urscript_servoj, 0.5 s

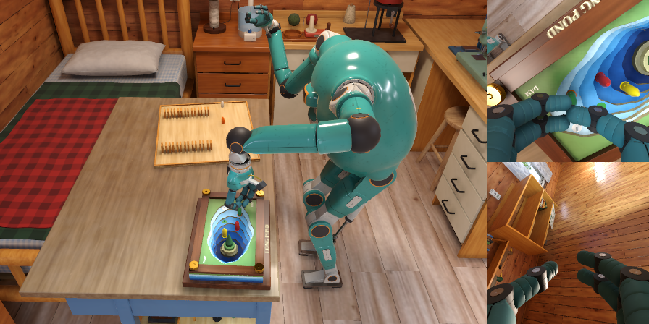R joints 45 23 67 114 -56 83 96, 381 -382 1188, 40 73 56, -88 12 47, 20, tips 0 -20 145, 12 18 147, -12 18 147. L joints 67 112 -54 104 -73 77 66, 406 501 918, 0 0 -100, 62 79 0, 0, tips 0 7 129, 12 -5 131, -12 -5 131. Torso joints 415. Base. Camera 375 1360 1765, 2 -78 -62, -100 -3 0
servoj([0.7770, 0.4101, 1.1619, 1.9963, -0.9810, 1.4569, 1.6762]) # right
rq_move(214) # right
set_thumb([0.000, -0.020, 0.145]) # right
set_index([0.012, 0.018, 0.147]) # right
set_middle([-0.012, 0.018, 0.147]) # right
servoj([1.1713, 1.9580, -0.9384, 1.8171, -1.2690, 1.3481, 1.1437]) # left
rq_move(255) # left
set_thumb([0.000, 0.007, 0.129]) # left
set_index([0.012, -0.005, 0.131]) # left
set_middle([-0.012, -0.005, 0.131]) # left
set_torso([0.415])
set_base([0.000, 0.000, 0.0000])

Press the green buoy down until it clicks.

servoj([0.7780, 0.4097, 1.1596, 1.9975, -0.9833, 1.4556, 1.6763]) # right
rq_move(213) # right
servoj([1.1425, 1.9428, -0.9578, 1.8192, -1.2874, 1.3010, 1.1458]) # left
rq_move(254) # left
set_thumb([0.000, -0.006, 0.120]) # left
set_index([0.012, 0.007, 0.124]) # left
set_middle([-0.012, 0.007, 0.123]) # left
set_base([0.000, 0.000, 0.0001])
